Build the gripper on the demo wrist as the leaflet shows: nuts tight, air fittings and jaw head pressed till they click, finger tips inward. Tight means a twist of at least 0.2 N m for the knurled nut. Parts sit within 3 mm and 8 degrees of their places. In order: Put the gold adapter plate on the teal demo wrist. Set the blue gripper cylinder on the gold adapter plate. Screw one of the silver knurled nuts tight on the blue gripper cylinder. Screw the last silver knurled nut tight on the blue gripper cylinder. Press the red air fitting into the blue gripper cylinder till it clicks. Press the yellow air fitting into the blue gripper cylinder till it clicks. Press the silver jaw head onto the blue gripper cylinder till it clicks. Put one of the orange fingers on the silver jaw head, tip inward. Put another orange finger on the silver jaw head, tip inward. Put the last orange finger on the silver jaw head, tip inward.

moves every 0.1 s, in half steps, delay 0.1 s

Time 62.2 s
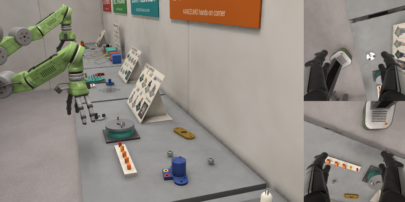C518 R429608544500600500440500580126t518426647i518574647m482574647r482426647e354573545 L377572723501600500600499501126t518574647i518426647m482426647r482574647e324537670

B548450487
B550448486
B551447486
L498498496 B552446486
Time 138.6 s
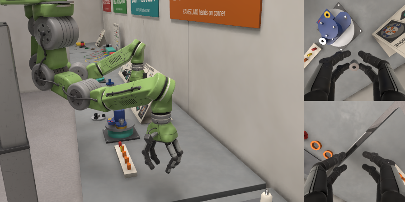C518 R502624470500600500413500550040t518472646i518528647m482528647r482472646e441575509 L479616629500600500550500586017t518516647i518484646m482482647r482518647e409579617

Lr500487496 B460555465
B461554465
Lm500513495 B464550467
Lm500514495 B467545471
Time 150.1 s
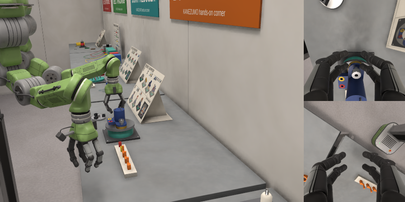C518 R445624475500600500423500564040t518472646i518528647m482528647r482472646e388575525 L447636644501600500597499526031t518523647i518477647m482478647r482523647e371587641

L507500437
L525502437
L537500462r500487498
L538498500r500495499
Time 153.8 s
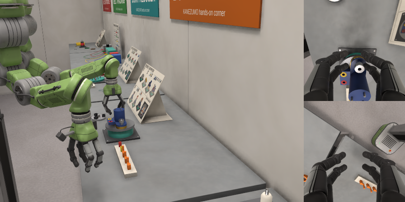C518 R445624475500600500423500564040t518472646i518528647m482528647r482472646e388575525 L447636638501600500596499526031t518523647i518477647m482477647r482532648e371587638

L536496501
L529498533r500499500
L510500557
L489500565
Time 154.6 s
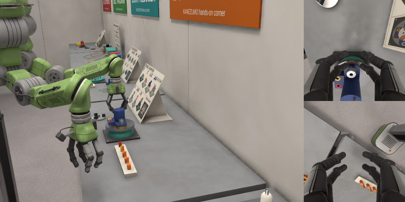C518 R445624475500600500423500564040t518472646i518528647m482528647r482472646e388575525 L450636646500600500597500526031t518523647i518477647m482477647r482523647e374587641

L485500445
L508500438
L526500439
L535500461r500488498
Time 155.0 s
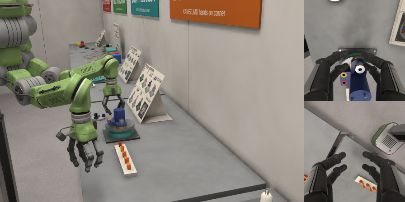C518 R445624475500600500423500564040t518472646i518528647m482528647r482472646e388575525 L447636638501600500596499526031t518523647i518477647m482477647r482533648e371588638

L535496499
L526498532r500498500
L507498556r500501500
L487500566r500501500
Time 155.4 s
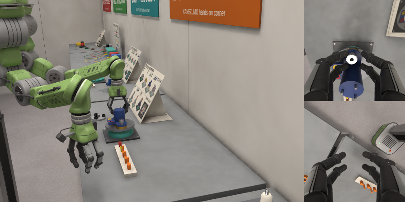C518 R445625474500600500423500564040t518472646i518528647m482528647r482472646e388575525 L454636636500600500597500526031t518523647i518477647m482477647r482522647e378586638

L467498560
Re502502499 L456498539m500508498e460500508
L456500501m500503499
L467500469
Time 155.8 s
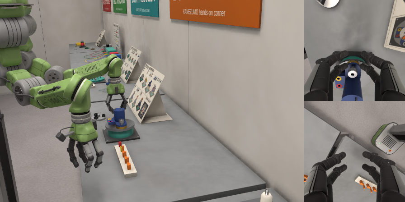C518 R445624475500600500423500564040t518472646i518528647m482528647r482472646e388575525 L449636646500600500597500526031t518523647i518477647m482476647r482523647e373587641

L487500444
L506498437
L525500441
L536502465r500485497
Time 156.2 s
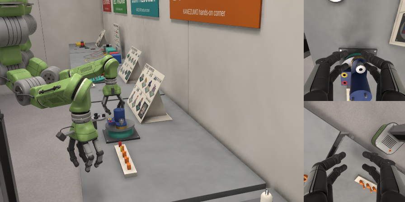C518 R445624475500600500423500564040t518472646i518528647m482528647r482472646e388575525 L447636638501600500596499526031t518523647i518477647m482477646r482535648e370587638

L538498502
L529496533r500498500
L510498557
L489500565r500502501
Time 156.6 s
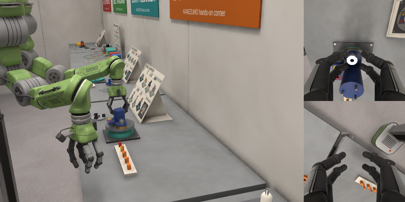C518 R445625474500600500423500564040t518472646i518528647m482528647r482472646e388575525 L454636636500600500597500526031t518523647i518477647m482477646r482521646e378585638

L470502558
L460502537m500509499
L456504501m500503500
L467500469m500501500
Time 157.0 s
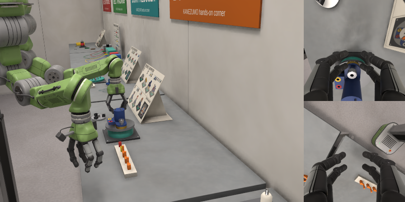C518 R445624475500600500423500564040t518472646i518528647m482528647r482472646e388575525 L449637647500600499597500526031t518523647i518477647m482477646r482523647e373586641

L487500444m500499500
L508498438
L524500440r500495499
L536500459r500487497
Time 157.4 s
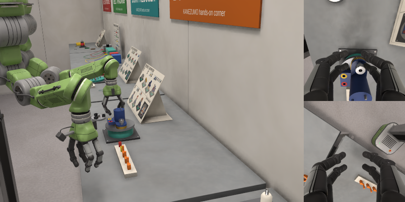C518 R445624475500600500423500564040t518472646i518528647m482528647r482472646e388575525 L447637639501600500596499526031t518523647i518477647m482477647r482534649e370587639

L538496495r500492498
L528496531r500498500
L508496558
L488498568
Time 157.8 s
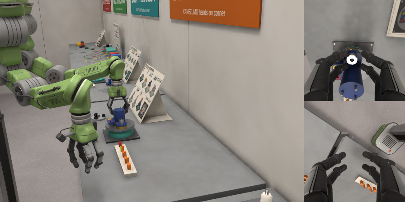C518 R445625474500600500423500564040t518472646i518528647m482528647r482472646e388575525 L454637636500600500597500526031t518523647i518477647m482477647r482522646e378585638

L471498556r500501500
L465498532m500509499
L472500511m500503500
Lm500501500
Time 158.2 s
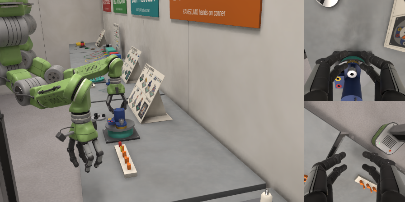C518 R445624475500600500423500564040t518472646i518528647m482528647r482472646e388575525 L450637646500600499597500526031t518523647i518477647m482476647r482523647e373586641

hold
hold
hold
hold
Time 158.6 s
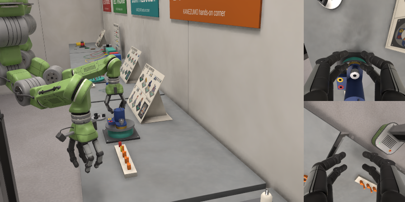C518 R445625475500600500423500564040t518472646i518528647m482528647r482472646e388575525 L449637646500600500597500526031t518523647i518477647m482477647r482523647e372586641

L487498486
L478498468
L488498448
L506498437
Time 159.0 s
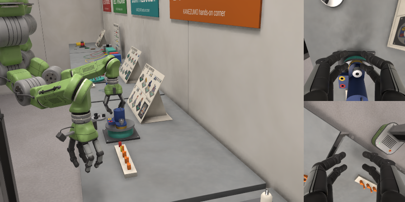C518 R445624475500600500423500564040t518472646i518528647m482528647r482472646e388575525 L447637643500600500597500526031t518523647i518477647m482477647r482523647e370587640

L524500440r500492499
L538502464r500489498
L541498503r500496499
L531498536r500499500
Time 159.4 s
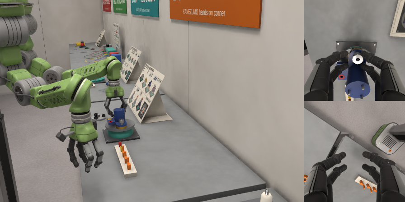C518 R445624475500600500423500564040t518472646i518528647m482528647r482472646e388575525 L452637633500600500597500526031t518523647i518477647m482477647r482523647e375586637

L509500560r500501500
L488500568
L468500564
L462498540m500512498
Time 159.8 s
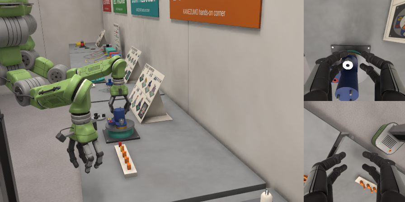C518 R445625474500600500423500564040t518472646i518528647m482528647r482472646e387575525 L454637641500600499597501526031t518523647i518477647m482467648r482523646e378585640

L461502501
L470500470m500502500
L487498444
L505498436m500499500
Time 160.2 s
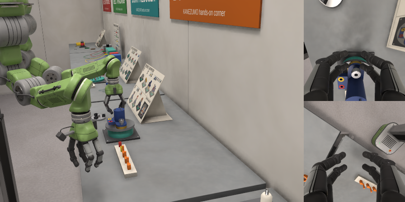C518 R445624475500600500423500564040t518472646i518528647m482528647r482472646e388575525 L447637644501600500597500526031t518523647i518477647m482478647r482523646e371587640

L523500442
L536500463r500491499
L537498498r500497500
L527498529
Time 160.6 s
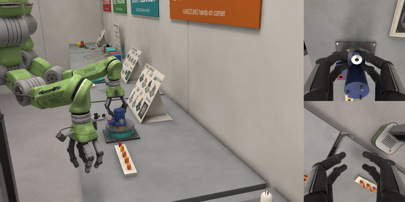C518 R445625475500600500423500564040t518472646i518528647m482528647r482472646e388575525 L452637633500600500597500526031t518523647i518477647m482477647r482524647e376586637

L507498556
L488500568
L469500561
L460496541m500511498
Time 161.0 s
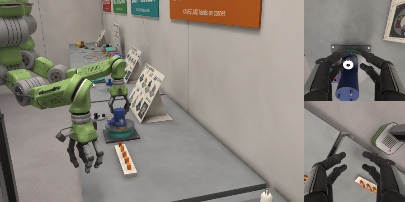C518 R445625474500600500423500564040t518472646i518528647m482528647r482472646e388575525 L454637641500600499597501526031t518523647i518477647m482467648r482523647e378585640

L455500504m500507499
L465500473m500502500
L485498445
L507496437m500499500
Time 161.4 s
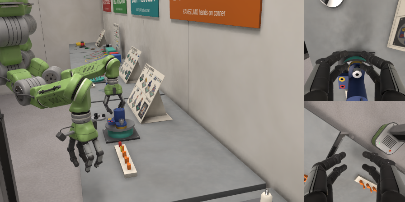C518 R445624475500600500423500564040t518472646i518528647m482528647r482472646e388575525 L447637643501600500597499526031t518523647i518477647m482478646r482523647e370587640

L527500441
L538502464r500490498
L538500502500502500500r500496499
L529500533r500499500
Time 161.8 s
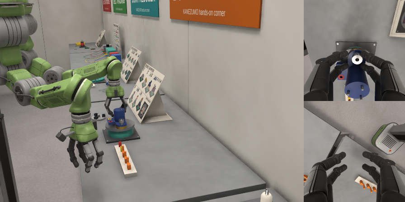C518 R445625475500600500423500564040t518472646i518528647m482528647r482472646e388575525 L452637633500600500597500526031t518523647i518477647m482477646r482524647e376586637

L510500557
L492500566
L471500560
L460498541m500513498
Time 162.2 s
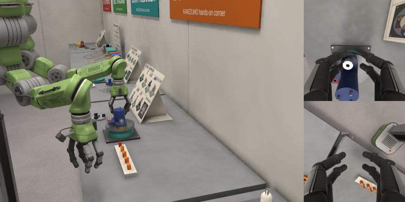C518 R445625474500600500423500564040t518472646i518528647m482528647r482472646e387575525 L454637641499600500597501525031t518523647i518477647m482466648r482523647e378585640

L457500503
L465500473m500502500
L485500445
L507500435m500499500
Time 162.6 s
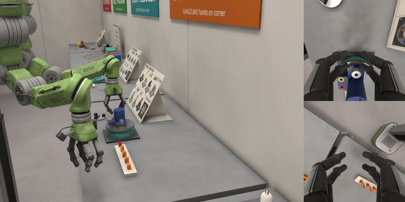C518 R445624475500600500423500564040t518472646i518528647m482528647r482472646e388575525 L447637644500600500597500525031t518523647i518477647m482478646r482523647e371587640

L526500439
L536500465r500491498
L536496501
L526498532r500499499
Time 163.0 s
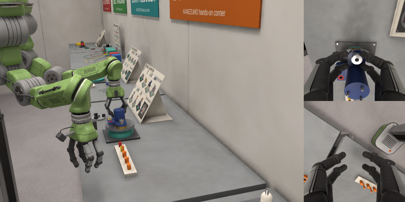C518 R445625475500600500423500564040t518472646i518528647m482528647r482472646e388575525 L452637633500600501597500525031t518523647i518477647m482477646r482524647e376586637

L507498556
L489498565r500501500
L470498563
L460496546m500511498
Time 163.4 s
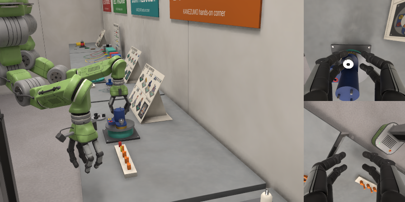C518 R445625474500600500423500564040t518472646i518528647m482528647r482472646e387575525 L454637640500600500597500525031t518523647i518477647m482467648r482522646e378586639

L458498509
L467502473m500502500
L489504443
L510502433
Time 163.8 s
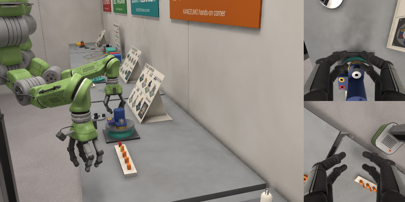C518 R445624475500600500423500564040t518472646i518528647m482528647r482472646e388575525 L447637644500600500597500525031t518523647i518477647m482478646r482523646e371588640

L525502437
L535500461r500491499
L536498501r500497500
L529498533r500499500
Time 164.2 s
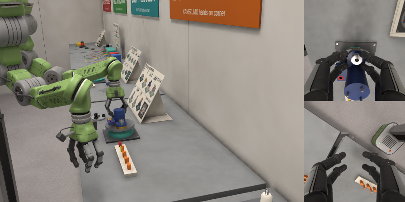C518 R445625475500600500423500564040t518472646i518528647m482528647r482472646e388575525 L452638633500600501597500525031t518523647i518477647m482477647r482524647e376587637

L511500559
L492496566
L472496558
L464496537m500513498
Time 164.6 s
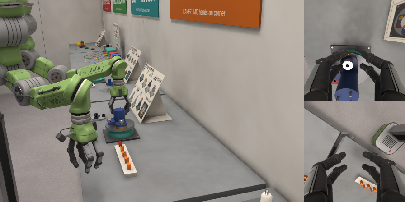C518 R445625474500600500423500564040t518472646i518528647m482528647r482472646e387575525 L455637641499600500597501525031t518523647i518477647m482466649r482523647e378586640

L471500514m500509498
Lm500502499
hold
L499498498
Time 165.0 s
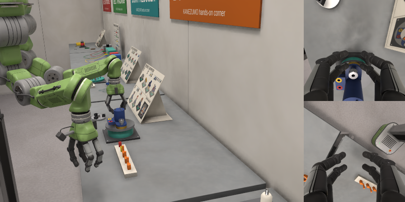C518 R445624475500600500423500564040t518472646i518528647m482528647r482472646e388575525 L450637646500600500597500525031t518523647i518477647m482479646r482523647e373587641

Lm500499501
hold
L491498500500486500500t500494500i500505500m500504500r500495500
L481498498500464500500m500505500
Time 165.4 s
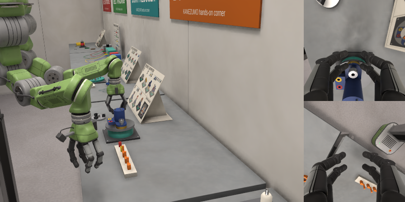C518 R445625475500600500423500564040t518472646i518528647m482528647r482472646e388575525 L450637645500600500597500525031t518523647i518477647m482477647r482523647e374587641

L475498494500448500500t500494500i500505500m500506500r500495500
L477498493500444500500t500494500i500505500m500505500r500495500
L479500488500444500500t500494500i500505500m500505500r500495500
L485502483500444500500t500494500i500505500m500505500r500495500
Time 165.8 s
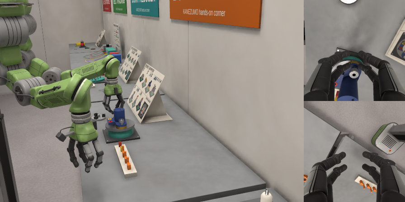C518 R445624475500600500423500564040t518472646i518528647m482528647r482472646e388575525 L446637644500600500584500554018t518516647i518482647m482483647r482517647e370589640

L491502482500456500500t500494500i500505500m500505500r500494500
L502500486500478500500t500494500i500505500m500505500r500495500
L506498490500496500500t500494500i500505500m500505500r500494500
L508496494498506501500i500505500m500505500r500494500
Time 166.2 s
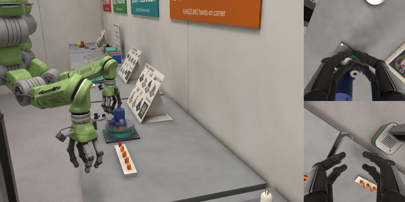C518 R445624475500600500423500564040t518472646i518528647m482528647r482472646e388575525 L445637641500600501564499577004t518508647i518488647m482489647r482511647e369590639

L509496496498520501500i500505500m500501500r500498499
L513498498500542500500i500503499m500502499r500496498
L516498501499556498500t500490495i500512494m500515493r500484493
L517498503499560498500t500479488i500527483m500530482r500468482
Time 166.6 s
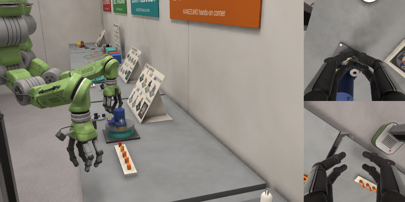C518 R444624475500600500423500564040t518472646i518528647m482528647r482472646e388575525 L446637641499600501574500567000t518506647i518492647m482489648r482512648e371589639

L517496499497562499500t500470479i500539470m500543469r500456468
L517494494497562499500t500469477i500542466m500542466r500457465
L515494490497562499500i500541467m500537470r500460467
L517492490499562498500r500461468
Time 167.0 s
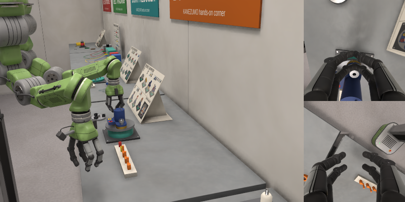C518 R445624476500600500423500564040t518472646i518528647m482528647r482472646e388575525 L449638644499600501595500532000t518502646i518493645m482498643r482504645e373587640

L518492487499562498500
L519494484499562498500
L518496482497562499500
L516496479497562499500
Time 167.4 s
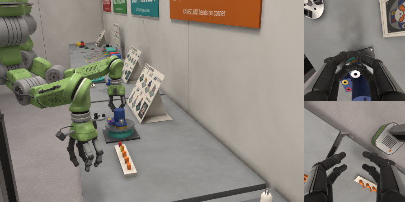C518 R444624476500600500423500564040t518472646i518528647m482528647r482472646e388575525 L452638644500600501599500489000t518502645i518493645m482497644r482504645e376585640

L515494484497548499500
L511494495r500460467
L502492504499494498500m500537471
L489492510499466498500
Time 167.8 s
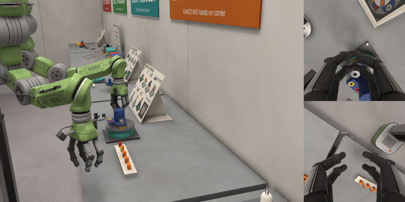C518 R445624475500600500423500564040t518472646i518528647m482528647r482472646e388575525 L455637644500600500591500459000t518502645i518493645m482498643r482504645e378584640

L481496511500448500500
L477498509500440500500
L477500507500440500500
L476500505500440500500r500459466
